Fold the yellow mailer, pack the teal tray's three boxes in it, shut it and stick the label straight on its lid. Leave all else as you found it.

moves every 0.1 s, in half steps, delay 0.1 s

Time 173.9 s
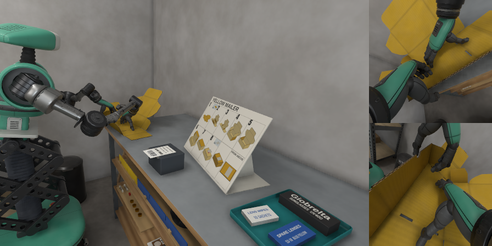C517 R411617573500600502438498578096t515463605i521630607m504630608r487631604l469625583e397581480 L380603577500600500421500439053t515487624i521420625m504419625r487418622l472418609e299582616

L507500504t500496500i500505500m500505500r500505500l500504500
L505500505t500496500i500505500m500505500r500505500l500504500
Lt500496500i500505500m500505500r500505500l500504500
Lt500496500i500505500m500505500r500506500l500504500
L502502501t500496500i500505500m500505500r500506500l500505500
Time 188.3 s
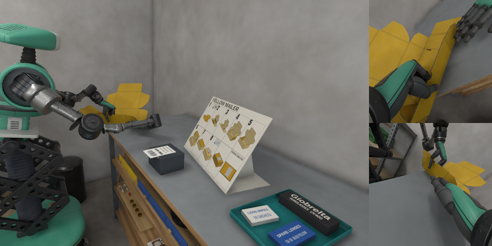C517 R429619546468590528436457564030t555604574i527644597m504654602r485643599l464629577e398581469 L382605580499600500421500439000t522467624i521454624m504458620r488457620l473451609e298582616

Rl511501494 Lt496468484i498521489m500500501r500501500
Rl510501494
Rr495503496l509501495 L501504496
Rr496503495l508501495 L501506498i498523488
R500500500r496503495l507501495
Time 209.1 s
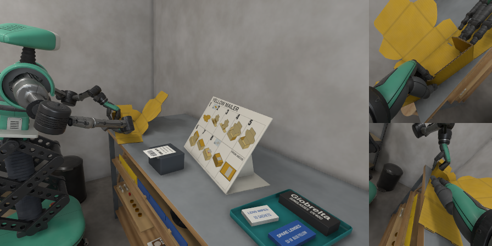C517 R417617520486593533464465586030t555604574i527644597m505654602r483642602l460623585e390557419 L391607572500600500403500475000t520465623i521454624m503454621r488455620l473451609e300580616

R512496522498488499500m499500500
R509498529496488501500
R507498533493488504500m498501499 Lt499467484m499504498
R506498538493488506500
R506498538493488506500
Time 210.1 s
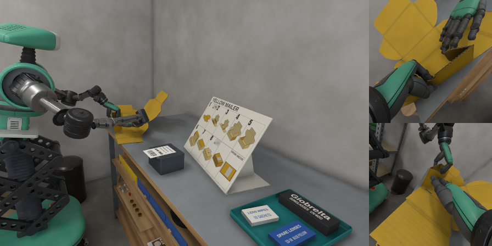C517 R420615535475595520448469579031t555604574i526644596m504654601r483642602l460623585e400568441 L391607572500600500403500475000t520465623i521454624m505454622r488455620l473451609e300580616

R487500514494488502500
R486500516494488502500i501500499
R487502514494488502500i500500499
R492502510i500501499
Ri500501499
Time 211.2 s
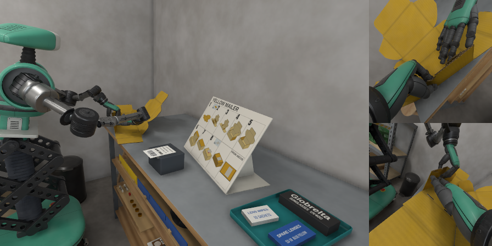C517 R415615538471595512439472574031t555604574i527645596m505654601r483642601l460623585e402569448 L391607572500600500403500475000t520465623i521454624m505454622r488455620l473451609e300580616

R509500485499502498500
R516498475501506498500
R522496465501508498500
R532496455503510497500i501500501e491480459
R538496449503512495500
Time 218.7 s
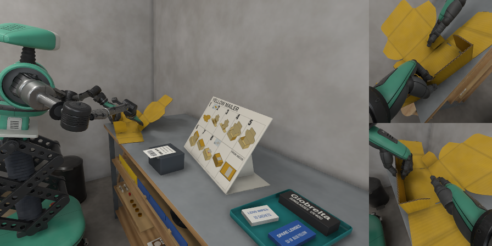C517 R417608545461591515533499594030t555604574i527643596m505653602r483645598l460623585e401560436 L391607572500600500403500475000t519465623i520453624m505454622r488455620l473451609e300580616

R501502504498502499500r499502494
Rr499502494
R502502501 Lm498505497
Rr499501499
hold
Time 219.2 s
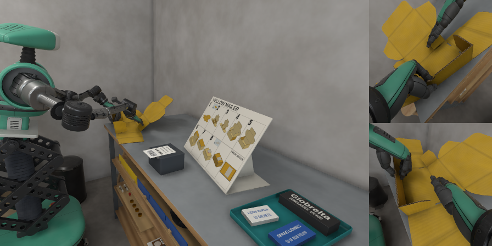C517 R417608546462591514535500594030t555604574i527643596m505653602r482648590l460623585e401559437 L391607572500600500403501475000t519465623i520453624m506454622r488455620l473451609e300580616

R502500501r499500502 Lm501507495
R500492500502498501500r500499502
R499482498506496500500r500499503
R499472496511492501500r500499503
R503464495513490501500r500499503
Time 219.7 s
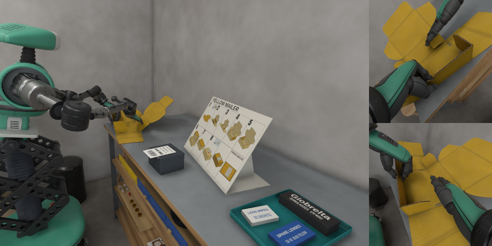C517 R417606545462591516533497594030t555604574i527643596m505653602r482648592l460623585e401559436 L391607572500600500403500475000t519465623i520453624m504454621r488455620l473451609e300580616

R507464494516488504500
R509466494518486506500
R514472492519484508500r500498503
R519476493519482510500e502504506
R521484494519482510500
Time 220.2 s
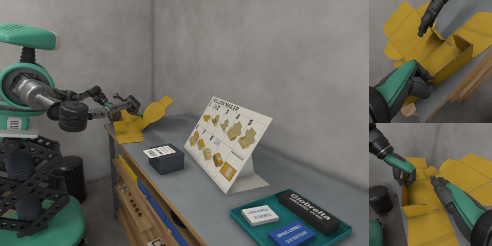C517 R419597544456586525521483596030t555604574i527643596m505653602r482646596l460623585e400559434 L391607572500600500403500475000t519465623i520453624m504454621r488455620l473451609e300580616

R522488496517482510500
R520496499515482511500
R521502501514482513500
R519508503512480513500
R519510503510480514500
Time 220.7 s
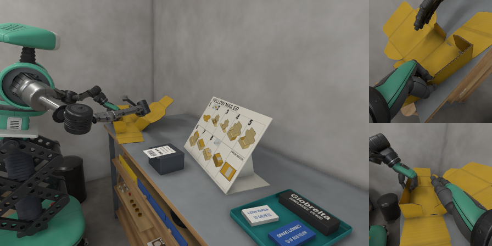C517 R423594543443577528508471595030t555604574i527643596m505653602r482645598l460623585e401563439 L391607572500600500403500475000t519465623i520453624m504454621r488455620l473451609e300580616

R517512504509482510500
R516512504508486508500 Li499518490m501506497
R511510503506490507500
R507508502503492505500
Lm499505497
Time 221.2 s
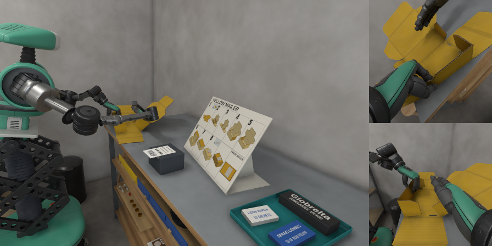C517 R426596543434570526498464593030t555604574i527643596m505653602r482645598l460623585e403568450 L391607572500600500403500475000t519465623i520453624m506454622r488455620l473451609e300580616

hold
R501502502
Lm501507496r500502499
hold
hold
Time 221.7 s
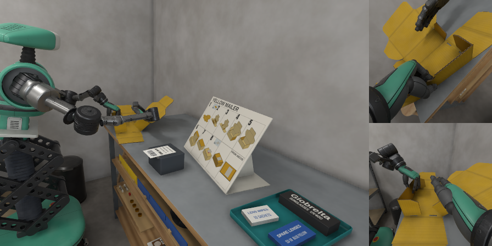C517 R426597544433570525497463593030t555604574i527643596m505653602r482645598l460623585e403568452 L391607572500600500403500475000t519465623i520453624m503454622r488455620l473451609e300580616

R505502503498500509500
R509502504494500516500
R509502504492500519500 Lm502508495
R509502502494500516500
R504506501495500514500
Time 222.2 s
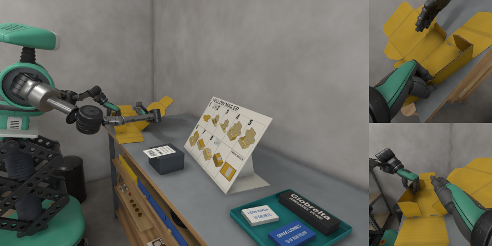C517 R427597544426563523500466594030t555604574i527643596m505653602r482645598l460623585e404569455 L391607572500600500403500475000t519465623i520453624m504454622r488456620l473451609e300580616

R500506500496500509500 Lm500506497
R494508500498500501500
R489510497502500491500
R487512497506500484500 Lm502508495
R484510496509500479500
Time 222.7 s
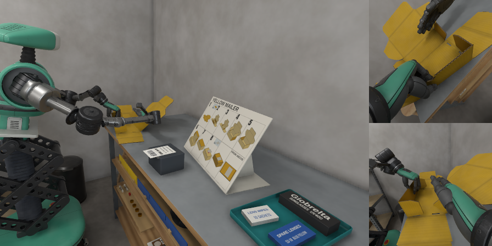C517 R426599543425563522500467594030t555604574i527643596m505653602r482645598l460623585e403569456 L391607572500600500403500475000t519465623i520453624m503454622r488455620l473451609e300580616

R484510496509500477500
R486510495510500475500e494494460 Lm500506497
R486514495509500473500
R486516495509500473500
R486516495509500473500 Lt501466482i498517491m502503498r501502499
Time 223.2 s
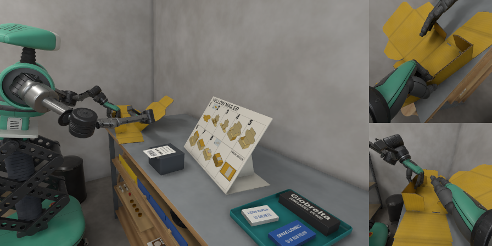C517 R422602542441576528492460591030t555604574i527643596m505653602r482645598l460623585e401569446 L391607572500600500403500475000t519465623i520453624m503454622r488456620l473451609e300580616

R486516495510500475500
R486516495510500475500
R489516497509500473500
R491518496509500473500
R491516496510500475500
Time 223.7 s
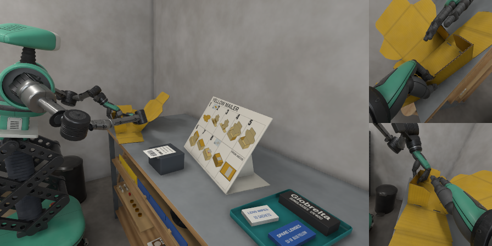C517 R419606541461585535481455588030t555604574i527643596m505653602r482645598l460623585e398569438 L391607572500600500403500475000t520465623i521453624m505454622r488455620l473451609e300580616

R494512500
R498504501503500495500
hold
hold
R502502501
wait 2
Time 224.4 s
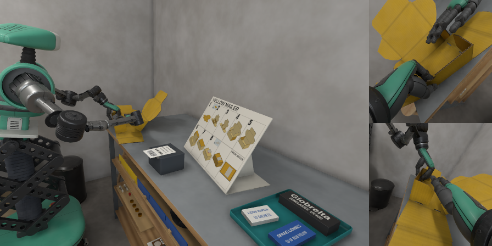C517 R419608541469587539477454586030t555604574i527643596m505653602r482645598l460623585e396569434 L391607572500600500403500475000t520465623i521453624m505454622r488455620l473451609e300580616

hold
R505496503499500504500
R510492506496500507500
R515488509495500512500
R517486510494500516500
R517484510491500523500
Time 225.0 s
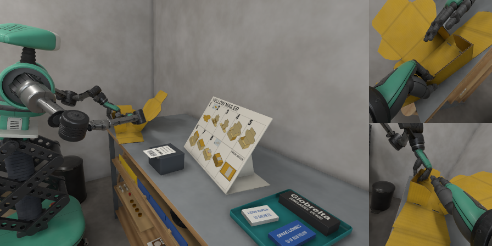C517 R420606542464586537480455587030t555604574i527643596m505653602r482645598l460623585e397569436 L391607572500600500403500475000t520465623i521453624m505454622r488455620l473451609e300580616

R513482511491500527500
R509484510491500527500
R504486509491500527500e513494528
R502488508489500528500
R502488508489500528500
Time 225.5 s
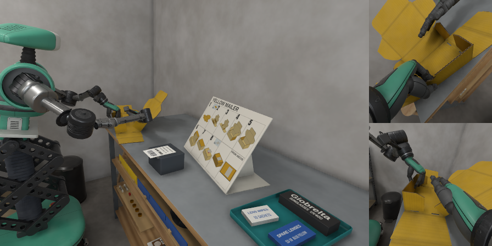C517 R422601544444578530490458590030t555604574i527643596m505653602r482645598l460623585e400569444 L391607572500600500403500475000t520465623i521453624m505454622r488455620l473451609e300580616

R500492508491500527500
R502496508490500525500
R504500507491500523500 Lt501466483m500505498
R505502505493500520500
R505504503494500516500
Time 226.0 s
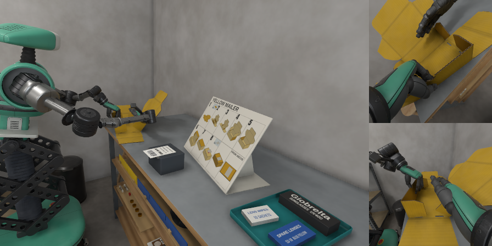C517 R421599545429566524498465594030t555604574i527643596m505653602r482645598l460623585e402570451 L391607572500600500403500475000t520465623i521453624m505454622r488455620l473451609e300580616

R504504501496500509500
R500508500
R495510497499500498500
R493514498500500494500
R493514498502500493500
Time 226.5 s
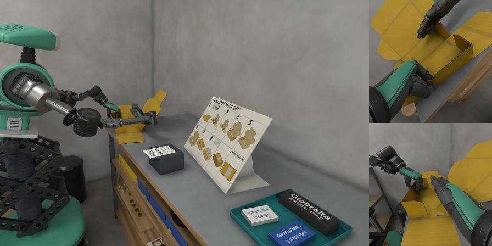C517 R421600545425563522500467594030t555604574i527643596m505653602r482645598l461623584e402571453 L391607572500600500403500475000t520465623i521453624m505454622r488455620l473451609e300580616

R493512498l499499502
hold
Rl499498503
Rl499499502
Rl498498502
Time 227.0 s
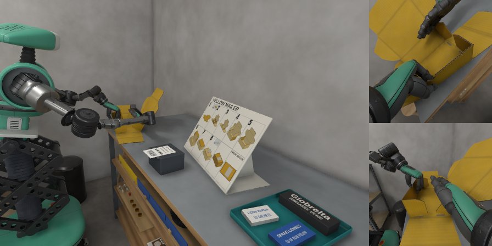C517 R420600544428565524499464593030t555604574i527643596m505653602r482645598l461625584e402571450 L391607572500600500403501475000t520465623i521453624m505454622r488455620l473451609e300580616

hold
Rl498497503
R498512501l498498501
hold
Rl497500499
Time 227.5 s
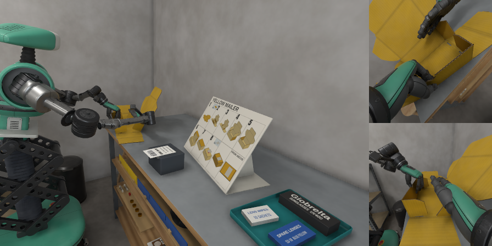C517 R420600544428565524499464593030t555604574i527643596m505653602r482645598l461621588e402571450 L391607572500600500403501475000t520465623i521453624m505454622r488455620l473451609e300580616

hold
R498512501497500503500l497500498
R496512499498500499500l498500498
R493514498500498494500l498501497
R489518497503498487500l499501496
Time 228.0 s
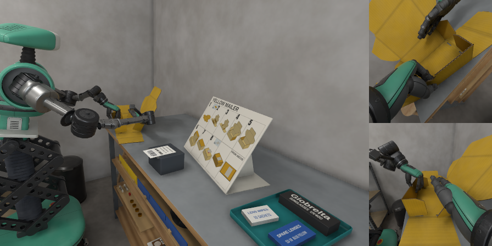C517 R420601544430567525498464593030t555604574i527643596m505653602r482645598l460621588e402571450 L391607572500600500403500475000t520465623i521453624m505454622r488455620l473451609e300580616

R487520497506500482500l499502495
R487520497508500481500l499502495
R489516497508500481500l499503495
R491516496507500480500l500501498e493494475
R491518496507500478500l501500500
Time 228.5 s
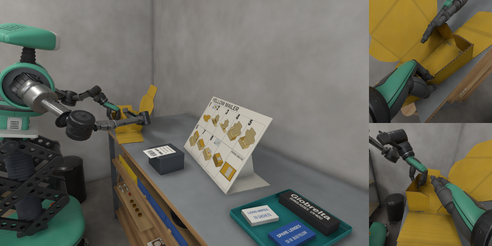C517 R418605544441576528492460591030t555604574i527643596m505653602r482645598l458624582e399571444 L391607572500600500403500475000t520465623i521453624m505454622r488455620l473451609e300580616

R491518498509500477500l501499502
R493516498509500479500l501499502
R495516497508500481500l501499502
R496514499506500482500l501499502
R496514499506500482500
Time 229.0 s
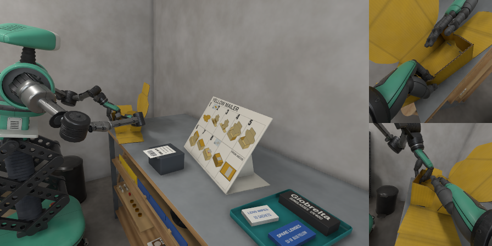C517 R416609543458584535483455588030t555604574i527643596m505653602r482645598l460624582e397570438 L391607572500600500403500475000t520465623i521453624m505454622r488455620l473451609e300580616

R496514499506500484500l501500502
R496514499507500486500l501500502
R496514501505500488500
Rl500499501
R500506500499500498500t502500500
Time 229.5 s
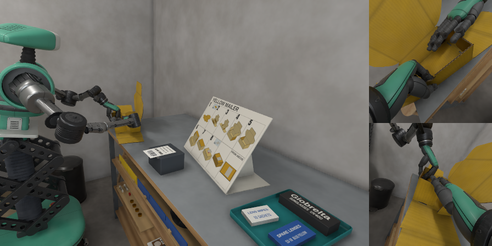C517 R415612543470587540476453585030t555604574i527643596m505653602r482645598l461624584e395571434 L391607572500600500403500475000t520465623i521453624m505454622r488455620l473451609e300580616

Rl499499501
Rt499500500l499499500 L501518502t502467483i497518490m500505496r501503499
Rt499500500l499500499
Rt499500501
R501508502t499500501 Lm501503499
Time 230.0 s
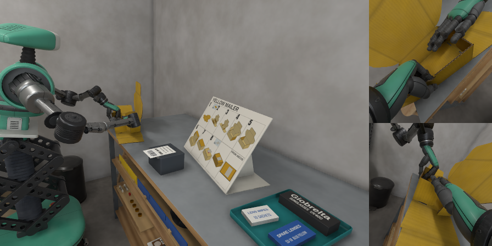C517 R415612543471587540476453585029t555604574i527643596m505653602r482645598l460621587e395570434 L391607572500600500403500475000t520465623i521453624m504454621r489456620l473451609e300580616

Rt499500501l500501497
Rt499500500l500501497
Rt501500500l500501496 Lm500505497
Rl499502495
R501508504l499502495
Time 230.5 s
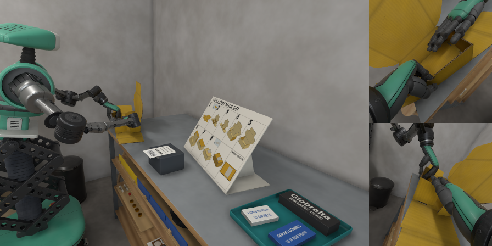C517 R415612543471587540476453585029t555604574i527643596m505653602r482645598l461622586e395570434 L391607572500600500403500475000t520465623i521453624m504454622r489456620l473451609e300580616

R500508506l499503494 L498518501m501503499
R498508507t500499501l500501498
R497508505
R499508504l500499502
Rt501499502l500499502
